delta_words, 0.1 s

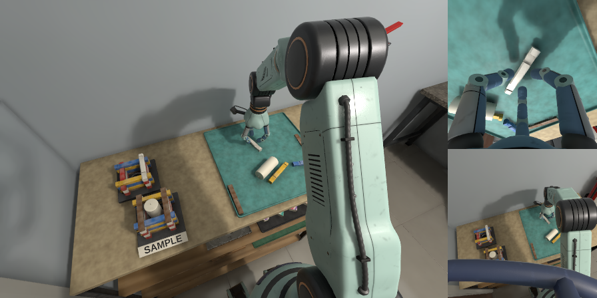R 119 603 552, 0 100 0, 79 0 62, 33, tips 0 -24 146, 21 13 147, -21 12 147. Base. Head -22 51. Camera 1533, 0 77 63, 100 0 0

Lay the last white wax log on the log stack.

R right 1 down 9 open 1t500500500i501500500m499500500 B500500500 E500500
